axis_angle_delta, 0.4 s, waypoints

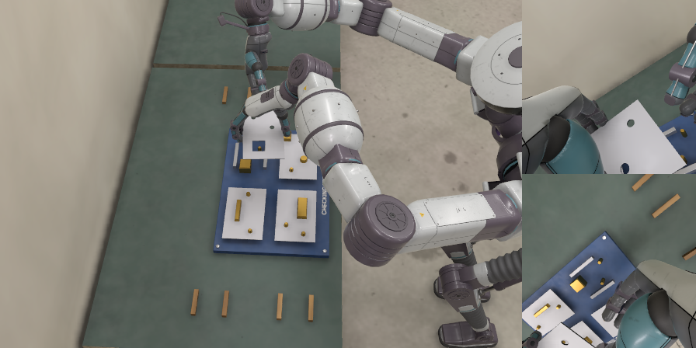R 783 -137 1071, -27 92 -28, 8 -27 -96, 32, tips 21 31 153, 30 83 155, 6 83 155. L 772 -4 1064, 2 5 -100, -100 -9 -2, 105, tips 22 5 154, 30 -120 155, 6 -120 155. Base. Camera 652 1089 2342, 7 -60 -80, -100 -7 -4

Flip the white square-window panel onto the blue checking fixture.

right position: -1.6 -3.5 -0.7; rotation: -0.56 -0.29 0.78 27.3; gripper: 6.3; thumb: 0.0 -1.7 0.0; index: 0.0 1.7 0.0; middle: 0.0 1.6 0.0
left position: 0.0 0.1 0.0; rotation: -0.92 0.35 0.16 0.1; gripper: 9.1; thumb: 0.0 -1.2 0.2; index: 0.0 0.9 0.1; middle: 0.0 0.3 0.0
base: 0.0 0.0 0.0
